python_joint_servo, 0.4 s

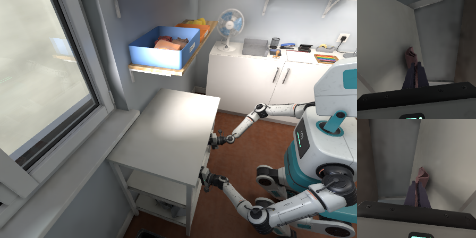R joints 58 28 -101 72 -39 -38 33, 694 -117 520, 93 25 -26, -25 -6 -97, 7. L joints 55 29 -96 75 -37 -41 27, 688 119 520, 94 -21 -26, 26 -5 97, 7. Torso joints 79. Base. Camera 485 739 1545, 28 -70 -66, -94 -35 -2
right.servo_j([1.012, 0.495, -1.756, 1.261, -0.685, -0.671, 0.574])
right.gripper.move(0.007)
left.servo_j([0.955, 0.504, -1.669, 1.301, -0.646, -0.707, 0.468])
left.gripper.move(0.007)
torso.move(0.079)
base.move(0.000, 0.000, 0.000)

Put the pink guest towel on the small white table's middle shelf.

right.servo_j([0.987, 0.512, -1.757, 1.295, -0.706, -0.699, 0.576])
right.gripper.move(0.005)
left.servo_j([0.940, 0.514, -1.691, 1.326, -0.670, -0.739, 0.492])
left.gripper.move(0.004)
torso.move(0.080)
